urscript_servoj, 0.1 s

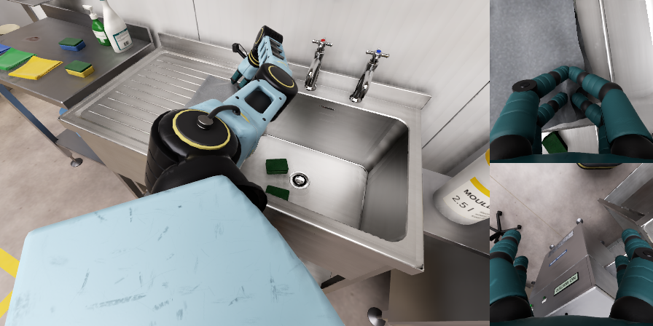R joints 145 54 -126 110 -59 91 136, 418 -242 1168, 0 0 -100, 0 100 0, 112, tips 19 -66 131, 19 66 131, -19 66 131, -19 -66 131. L joints 66 36 82 35 92 70 -28, 314 792 935, -31 42 -85, 80 60 0, 0, tips 18 2 132, 19 -8 132, -19 -12 131, -19 8 131. Torso joints 746. Camera 79 70 1437, 20 56 -80, 94 -34 0
servoj([2.5247, 0.9460, -2.2046, 1.9206, -1.0320, 1.5866, 2.3755]) # right
rq_move(0) # right
set_thumb([0.019, -0.066, 0.131]) # right
set_index([0.019, 0.066, 0.131]) # right
set_middle([-0.019, 0.066, 0.131]) # right
set_ring([-0.019, -0.066, 0.131]) # right
servoj([1.1507, 0.6332, 1.4251, 0.6118, 1.6051, 1.2186, -0.4910]) # left
rq_move(255) # left
set_thumb([0.018, 0.002, 0.132]) # left
set_index([0.019, -0.008, 0.132]) # left
set_middle([-0.019, -0.012, 0.131]) # left
set_ring([-0.019, 0.008, 0.131]) # left
set_torso([0.746])

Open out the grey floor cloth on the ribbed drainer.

servoj([1.1504, 0.6339, 1.4249, 0.6100, 1.6049, 1.2183, -0.4892]) # left
set_thumb([0.019, 0.012, 0.130]) # left
set_index([0.019, -0.011, 0.129]) # left
set_middle([-0.019, -0.013, 0.129]) # left
set_ring([-0.019, 0.013, 0.129]) # left
